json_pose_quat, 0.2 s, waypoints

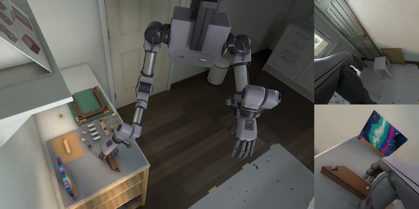R 487 -387 32, 3 -3 -100, 65 -76 4, 52, tips 15 13 124, 24 80 125, 5 81 125, -11 40 66, -27 38 59. L 520 209 436, 0 0 -100, -100 0 0, 96, tips 15 12 123, 26 -105 124, 5 -106 125, -16 -106 122, -40 -102 103. Base. Camera 1019 -109 1142, -68 -4 -73, -14 99 8
{"right": {"position": [0.487, -0.387, 0.032], "rotation": [0.016, 0.938, 0.345, 0.008], "gripper": 0.052, "thumb": [0.015, 0.013, 0.124], "index": [0.024, 0.080, 0.125], "middle": [0.005, 0.081, 0.125], "ring": [-0.011, 0.040, 0.066], "little": [-0.027, 0.038, 0.059]}, "left": {"position": [0.520, 0.209, 0.436], "rotation": [0.000, -0.707, 0.707, 0.000], "gripper": 0.096, "thumb": [0.015, 0.012, 0.123], "index": [0.026, -0.105, 0.124], "middle": [0.005, -0.106, 0.125], "ring": [-0.016, -0.106, 0.122], "little": [-0.040, -0.102, 0.103]}, "base": [0.000, 0.000, 0.000]}

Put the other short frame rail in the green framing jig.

{"right": {"position": [0.487, -0.387, 0.031], "rotation": [0.017, 0.939, 0.345, 0.008], "gripper": 0.051, "thumb": [0.015, 0.014, 0.124], "index": [0.023, 0.079, 0.125]}}
